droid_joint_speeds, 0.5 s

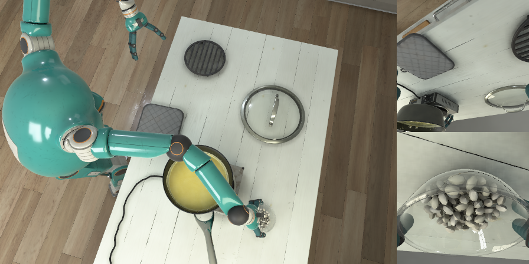R joints 107 53 126 56 99 63 24, 501 -749 39, 42 -20 -88, 43 91 0, 103, tips 0 -61 146, 12 58 147, -12 60 147. L joints 162 67 -132 114 -28 41 49, 448 59 224, 9 -52 -85, 98 18 0, 126, tips 0 75 146, 12 -74 147, -12 -74 147. Torso joints 431. Camera 222 -761 1386, 17 31 -93, 87 -50 -1

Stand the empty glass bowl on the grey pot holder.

[0.09, 0.01, -0.09, 0.02, -0.05, 0.06, 0.03, 0.32, 0.000, 0.007, 0.000, 0.000, -0.015, -0.001, 0.000, -0.009, 0.001, 0.00, 0.00, 0.00, 0.00, 0.00, 0.00, 0.00, 0.00, 0.000, 0.000, 0.000, 0.000, 0.000, 0.000, 0.000, 0.000, 0.000, 0.000]
